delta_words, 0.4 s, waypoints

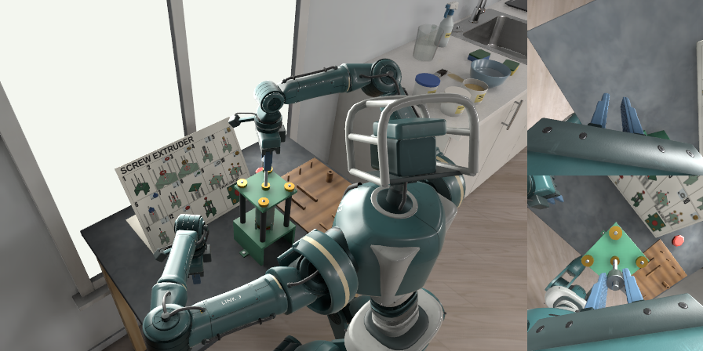R 24 757 872, -1 100 1, -17 -1 99, 27. L -164 1006 675, -1 100 1, -13 -1 99, 22. Base. Camera 1090, 1 68 73, 100 -2 0

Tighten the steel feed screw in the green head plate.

R right 2 up 1 cw 48 close 27 L right 0 B500500500
